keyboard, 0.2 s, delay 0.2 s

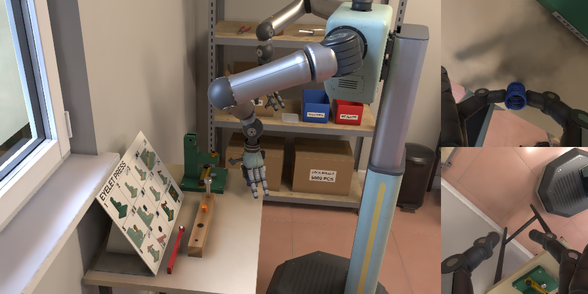R 193 741 1828, 0 100 0, 68 0 -74, 39, tips 0 -29 145, 23 102 129, 0 27 147, -23 102 129. L 129 922 1451, 1 100 -3, -39 3 92, 19, tips 0 21 129, 23 -92 138, 0 -16 130, -23 -92 138. Base. Camera 944, 1 47 88, 100 -1 0

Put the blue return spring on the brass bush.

R> x1 L> a1 r2 x15
